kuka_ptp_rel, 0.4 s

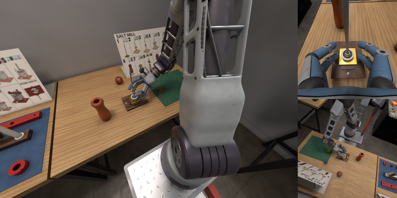R joints 24 30 127 55 66 -67, 694 34 70, 0 82 -57, 100 0 0, 52, tips 18 -34 146, 18 34 146, -18 34 146, -18 -34 146. Torso joints 355. Camera 299 153 483, 57 -31 -76, -48 -88 0

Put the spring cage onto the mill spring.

PTP_REL {A1 4.55, A2 0.90, A3 -4.02, A4 -4.61, A5 3.14, A6 2.19}
GRIP(51.4)
SET_index({index_x 0.0, index_y -0.4, index_z 1.0})
